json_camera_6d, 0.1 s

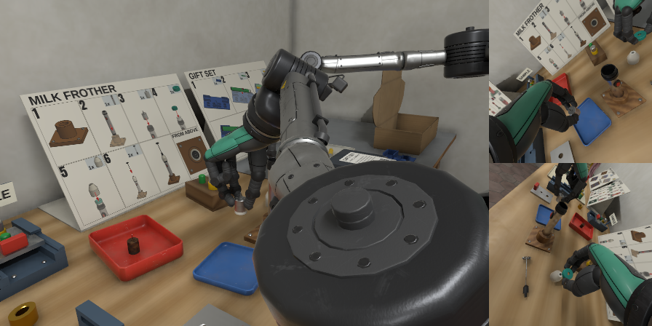R 75 -1 825, 2 94 34, -78 23 -58, 17, tips 15 29 124, 24 62 126, 6 62 125, -10 43 56, -22 41 51. L -6 56 598, 2 94 34, 77 20 -60, 12, tips 15 -32 124, 24 -59 126, 6 -60 125, -10 -43 56, -22 -42 51. Base. Camera 383, -2 -94 -34
{"right": {"position": [0.075, -0.001, 0.825], "rotation": [0.624, 0.256, -0.738, -0.781, 0.227, -0.582], "gripper": 0.017, "thumb": [0.015, 0.029, 0.124], "index": [0.024, 0.062, 0.126], "middle": [0.006, 0.062, 0.125], "ring": [-0.010, 0.043, 0.056], "little": [-0.022, 0.041, 0.051]}, "left": {"position": [-0.006, 0.056, 0.598], "rotation": [0.636, -0.274, 0.721, 0.771, 0.200, -0.605], "gripper": 0.012, "thumb": [0.015, -0.032, 0.124], "index": [0.024, -0.059, 0.126], "middle": [0.006, -0.060, 0.125], "ring": [-0.010, -0.043, 0.056], "little": [-0.022, -0.042, 0.051]}, "base": [0.000, 0.000, 0.000]}

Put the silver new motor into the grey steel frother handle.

{"right": {"position": [0.075, -0.001, 0.825], "rotation": [0.624, 0.256, -0.738, -0.781, 0.227, -0.582], "gripper": 0.002, "thumb": [0.017, 0.047, 0.119], "index": [0.022, 0.050, 0.122], "middle": [0.006, 0.055, 0.122], "ring": [-0.010, 0.044, 0.055], "little": [-0.021, 0.041, 0.052]}, "left": {"position": [0.001, 0.031, 0.599], "rotation": [0.656, -0.269, 0.705, 0.754, 0.206, -0.623], "gripper": 0.000, "thumb": [0.016, -0.046, 0.121], "index": [0.022, -0.051, 0.123], "middle": [0.006, -0.054, 0.123], "ring": [-0.010, -0.044, 0.055], "little": [-0.022, -0.042, 0.051]}, "base": [0.000, 0.000, 0.000]}
